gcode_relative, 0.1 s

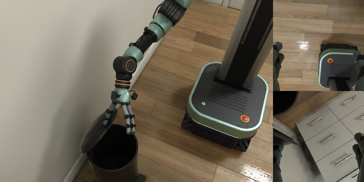R 670 -381 605, 72 21 -66, 17 87 46, 126, tips 0 -75 145, 12 74 147, -12 74 147. L 432 237 649, 0 0 -100, 0 -100 0, 126, tips 0 75 145, 12 -74 147, -12 -74 147. Camera 1125 -90 1499, -56 -26 -78, -43 90 1

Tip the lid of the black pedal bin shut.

T1 G91 G1 X-0.5 Y0.8 Z0.3
